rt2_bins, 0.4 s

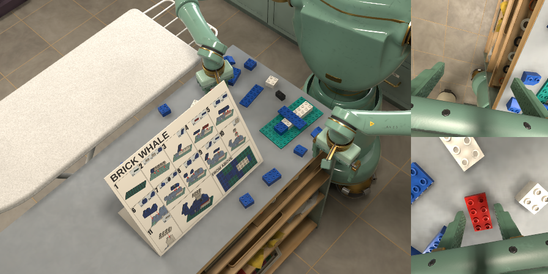R 461 -287 855, 0 0 -100, 85 -52 0, 48. L 554 165 914, -1 1 -100, -20 -98 0, 110. Base. Camera 1298 337 2179, -42 -36 -83, -54 84 -8

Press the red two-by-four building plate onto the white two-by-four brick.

0 128 128 128 129 127 128 255 128 128 128 128 128 128 0 128 128 128
